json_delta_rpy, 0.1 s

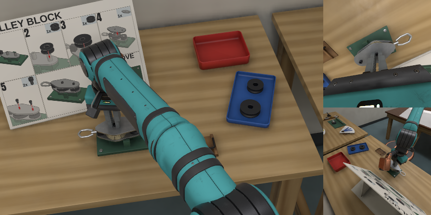R 582 -506 913, 0 -1 -100, 98 20 0, 8. Base. Camera 154 231 1877, 25 -63 -74, -95 -30 -6

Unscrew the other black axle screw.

{"arm": {"position": {"x": 0.3, "y": -0.1, "z": 0.3}, "rotation": {"roll": 0.2, "pitch": -0.1, "yaw": 11.5}, "grip": 0.00}}
